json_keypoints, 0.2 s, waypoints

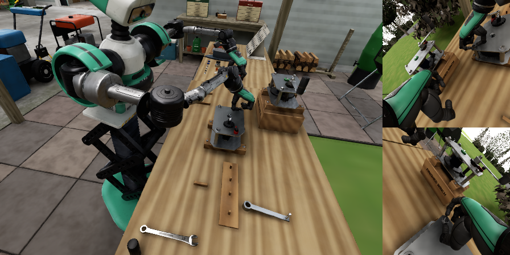R 522 164 961, 0 0 -100, 82 57 0, 11, tips 15 29 107, 22 66 108, 6 44 76, -10 41 68, -21 40 61. L 445 375 1023, 0 0 -100, -94 34 0, 21, tips 17 -22 107, 17 -72 108, 6 -44 74, -10 -40 66, -22 -39 59. Base. Camera 547 -632 1447, -24 74 -62, 94 35 5
{"right": {"points": [521.6, 164.5, 1080.7, 508.8, 155.0, 960.7, 534.4, 172.9, 960.6], "thumb": [14.7, 28.8, 106.5], "index": [21.7, 65.9, 107.6], "middle": [6.3, 44.3, 75.7], "ring": [-9.9, 41.3, 67.7], "little": [-21.4, 40.3, 61.1]}, "left": {"points": [444.8, 375.2, 1143.3, 425.9, 382.2, 1023.2, 464.5, 368.1, 1023.3], "thumb": [17.2, -21.9, 106.9], "index": [16.7, -72.2, 107.7], "middle": [6.5, -43.7, 73.8], "ring": [-10.1, -39.7, 65.8], "little": [-21.6, -39.4, 59.3]}, "base": [0.0, 0.0, 0.000]}

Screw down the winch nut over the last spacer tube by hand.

{"right": {"points": [521.8, 164.5, 1080.5, 513.4, 158.2, 960.5, 530.1, 169.8, 960.5], "thumb": [8.3, 36.5, 105.5], "index": [27.7, 56.5, 106.2], "middle": [6.3, 44.3, 74.9], "ring": [-9.9, 41.3, 66.9], "little": [-21.3, 40.3, 61.2]}, "left": {"points": [444.8, 375.1, 1143.2, 426.1, 382.1, 1023.2, 464.3, 368.1, 1023.3], "thumb": [17.1, -22.7, 106.8], "index": [16.3, -71.5, 107.7], "middle": [6.5, -43.6, 73.7], "ring": [-10.1, -39.6, 66.2], "little": [-21.4, -39.4, 58.6]}, "base": [0.2, -0.2, 0.000]}
